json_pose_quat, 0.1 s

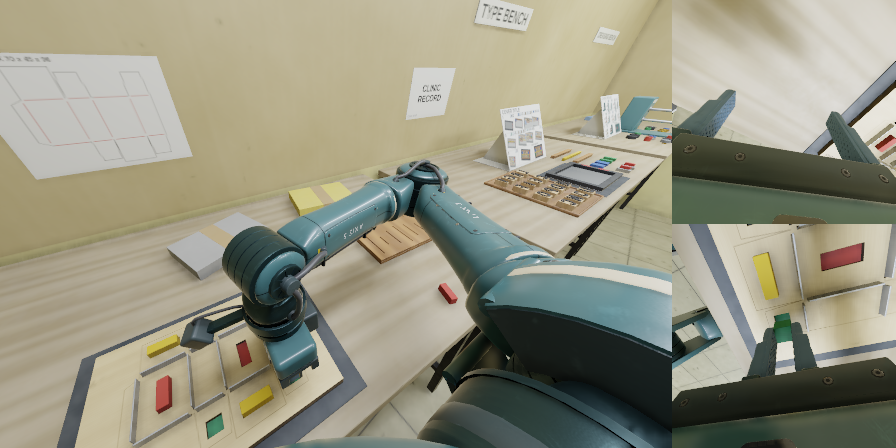R 273 -83 57, 1 -1 -100, 100 -4 1, 19. L 360 369 127, 0 0 -100, 30 -95 0, 110. Base. Head -34 35. Camera 102 -49 422, 68 -46 -57, -56 -83 0
{"right": {"position": [0.273, -0.083, 0.057], "rotation": [0.004, 0.720, 0.694, 0.000], "gripper": 0.019}, "left": {"position": [0.360, 0.369, 0.127], "rotation": [0.001, -0.989, -0.150, -0.002], "gripper": 0.110}, "base": [0.000, 0.000, 0.000], "head": [-0.598, 0.603]}

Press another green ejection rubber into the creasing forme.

{"right": {"position": [0.273, -0.082, 0.055], "rotation": [0.003, 0.720, 0.694, 0.000], "gripper": 0.000}}
